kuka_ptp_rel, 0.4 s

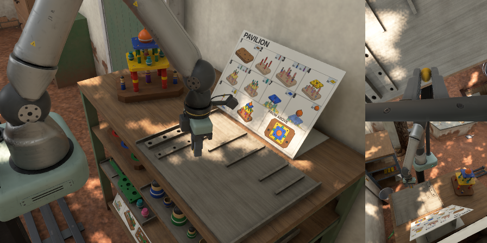R joints 1 26 -38 122 26 40 -36, 392 -231 972, 0 0 -100, -36 -93 0, 17. Torso joints 573. Base. Camera -2 -743 1533, 46 67 -59, 83 -56 0

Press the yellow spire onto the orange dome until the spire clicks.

PTP_REL {A1 -11.01, A2 -7.68, A3 -3.84, A4 -0.01, A5 -7.91, A6 5.69, A7 13.21}
GRIP(0.0)
